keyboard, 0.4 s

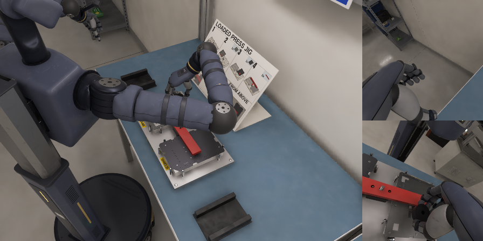R -17 780 817, 0 100 1, -99 0 -15, 29, tips 16 26 124, 21 70 126, 3 70 125, -13 63 122, -27 65 109. L -405 719 1206, 26 96 3, 12 0 -99, 68, tips 15 -5 125, 21 -87 125, 4 -88 125, -12 -89 122, -27 -89 109. Base. Camera 897, -1 75 66, 100 1 0

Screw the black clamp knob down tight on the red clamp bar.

R> a5 s52 q16 x15 L> x1
